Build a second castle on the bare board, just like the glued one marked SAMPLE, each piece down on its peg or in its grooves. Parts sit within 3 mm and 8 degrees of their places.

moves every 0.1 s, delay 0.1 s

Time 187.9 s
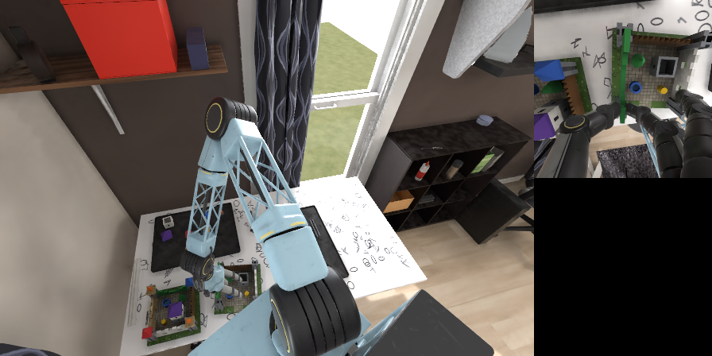C545 R450756346507600504600493507001t500486675i530595676m500511678r470595676e477592401

R500502500
R500502499
R500502499
R500502500
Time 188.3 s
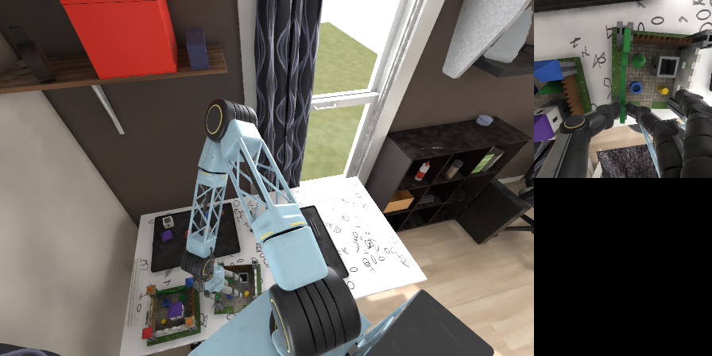C545 R450757346507600504600493507001t500486675i530595676m500511678r470595676e477593402

R501502500
R501502500
R500501500
hold
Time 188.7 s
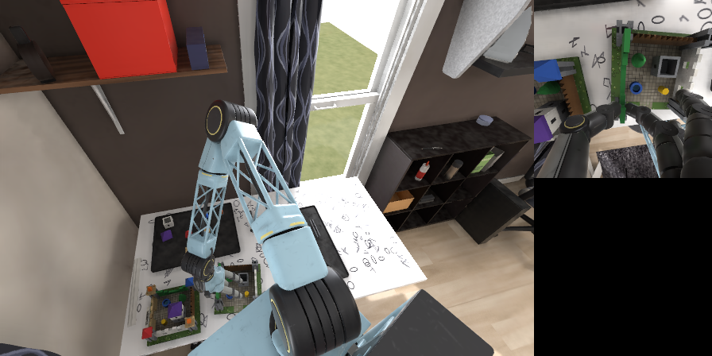C545 R451758346507600504600493507001t500486675i530595676m500511678r470595676e477594402

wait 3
R500501500
R500502500
R500503500
R500502500
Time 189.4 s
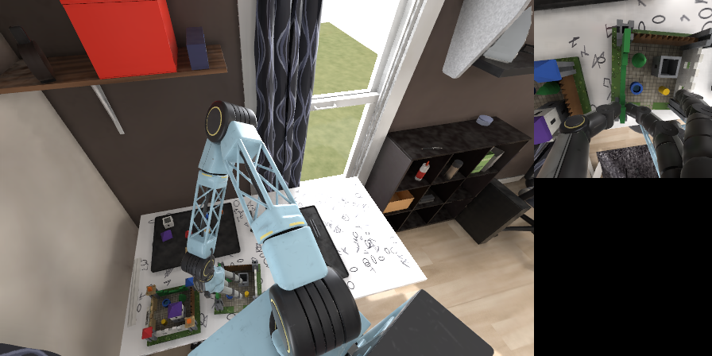C545 R450759346507600503600493507001t500486675i530595676m500511678r470595676e476595402

R500503500
R500504500
R500505500
R500506500
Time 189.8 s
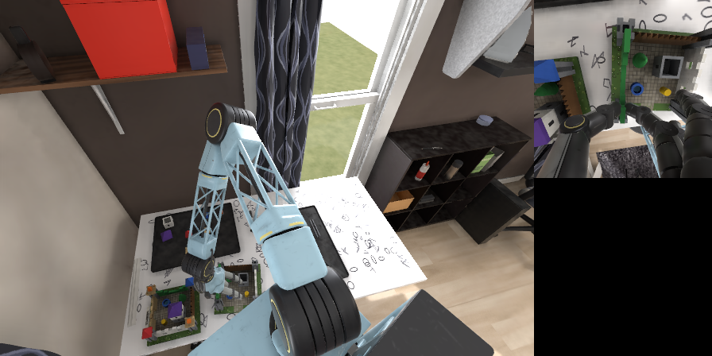C545 R450761346507600504600493507001t500486675i530595676m500511678r470595676e476597402

R501506500
R500505500
R500505500
R500506500
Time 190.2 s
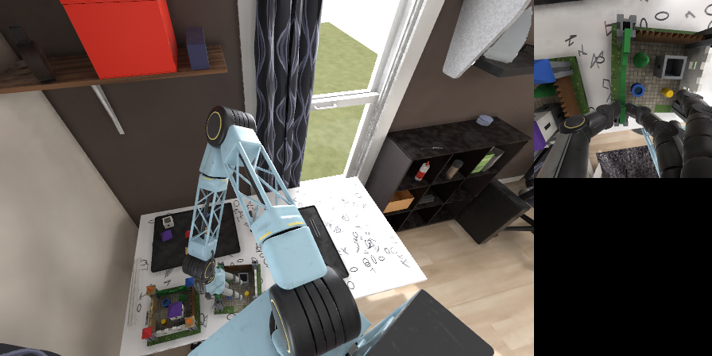C545 R450763346507600504600493507001t500486675i530595676m500511678r470595676e476599403

R500506500
R500505500e502508502
R500505500
R501505500
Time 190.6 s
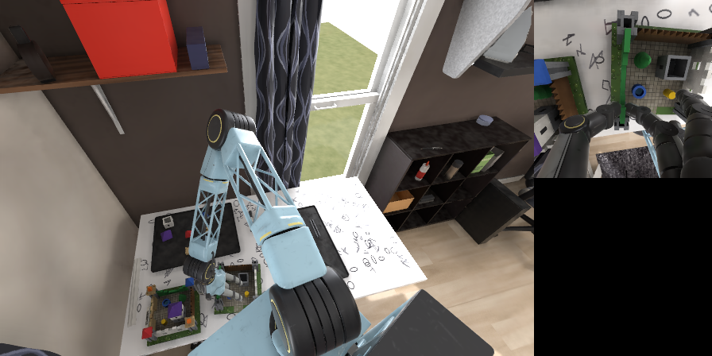C545 R450765346507600504600493507001t500486675i530595676m500511678r470595676e476602404

R500505500
R500506500
R500506500
R500505500
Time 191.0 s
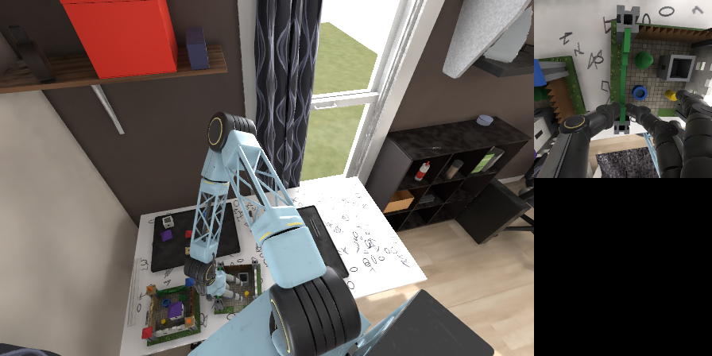C545 R451768346507600504600493507001t500486675i530595676m500511678r470595676e476605404

R500505500
R500505499
R500505500
R500506500
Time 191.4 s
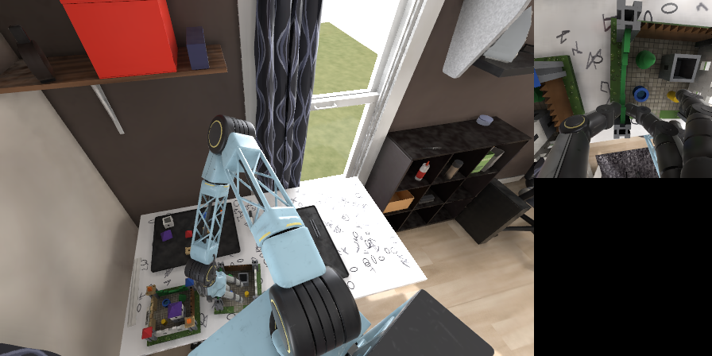C545 R451770346507600504600493507001t500486675i530595676m500511678r470595676e475607404

R500506500
R500505500
R500504500
R500503500
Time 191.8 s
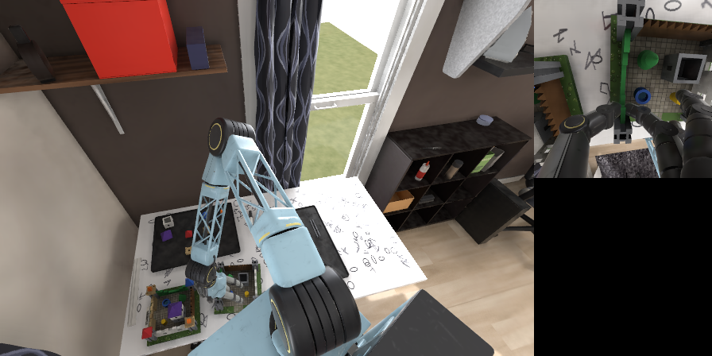C545 R450773346507600503600493507001t500486675i530595676m500511678r470595676e475610404

R500503500
R500503500
hold
R500501500
